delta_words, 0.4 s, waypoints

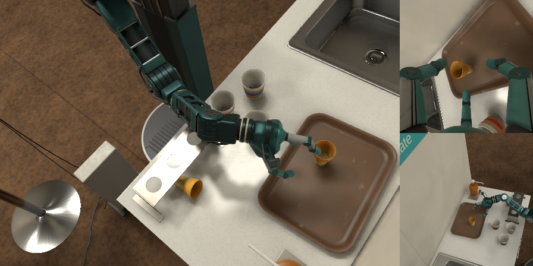R 124 789 353, 71 69 -14, -67 72 16, 84, tips 0 -50 153, 44 25 152, -43 25 152. Camera 1830, -14 86 48, 99 17 0

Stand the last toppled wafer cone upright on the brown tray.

R left 94 down 25 near 29 tipaway 5 cw 11 tipleft 24 open 1t500500500i500500500m500500500
